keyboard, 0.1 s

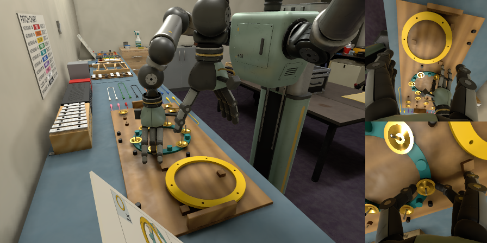R -93 383 607, 0 100 -3, 1 -3 -100, 38, tips 0 -29 145, 23 82 144, 0 26 147, -23 80 144. L 57 226 477, 0 100 0, -90 0 -43, 126, tips 0 76 145, 23 -74 147, 0 -74 147, -23 -74 147. Base. Camera 1239, 0 43 90, 100 0 0

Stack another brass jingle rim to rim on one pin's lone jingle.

R> thumb 0 -1 0 middle 0 2 0
